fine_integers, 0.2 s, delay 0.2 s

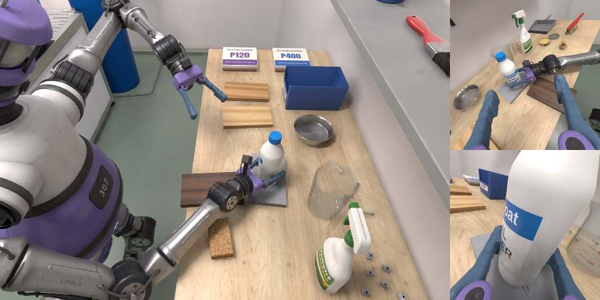R 665 123 64, 71 67 -19, 69 -73 0, 72. L 465 196 256, 62 -62 -49, -71 -71 0, 100. Camera 532 -440 779, -2 66 -75, 100 3 0
66468,12261,6432,-19669,-7754,-16209,7246,46464,19590,25560,22307,-9233,13094,10000

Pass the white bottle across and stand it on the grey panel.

66470,12267,6340,-19725,-7837,-16207,9956,46466,19598,25558,22307,-9231,13093,10000
